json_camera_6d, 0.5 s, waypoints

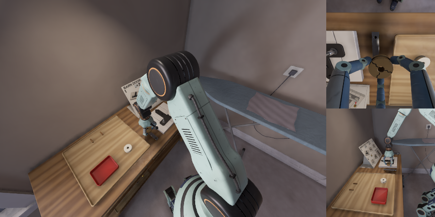R -110 149 777, 0 66 75, -94 26 -22, 50, tips 0 -32 146, 29 16 146, -28 16 146. Base. Camera 790, 0 -66 -75
{"arm": {"position": [-0.110, 0.149, 0.777], "rotation": [0.338, 0.710, -0.617, -0.941, 0.255, -0.222], "gripper": 0.050, "thumb": [0.000, -0.032, 0.146], "index": [0.029, 0.016, 0.146], "middle": [-0.028, 0.016, 0.146]}, "base": [0.000, 0.000, 0.000]}

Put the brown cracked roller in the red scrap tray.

{"arm": {"position": [-0.254, 0.259, 0.683], "rotation": [0.339, 0.705, -0.624, -0.941, 0.254, -0.224], "gripper": 0.035, "thumb": [0.000, -0.020, 0.142], "index": [0.014, 0.008, 0.140], "middle": [-0.013, 0.007, 0.140]}, "base": [0.000, 0.000, 0.000]}
